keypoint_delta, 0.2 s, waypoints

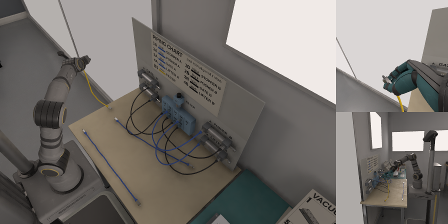R -453 740 976, -56 68 48, 67 2 74, 8, tips 14 29 104, 17 50 105, 4 49 105. Base. Camera 1058, 0 75 66, 100 -1 0

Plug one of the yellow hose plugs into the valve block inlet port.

R511476456510492525502492511t501523490i500485494m500492496 B500500500
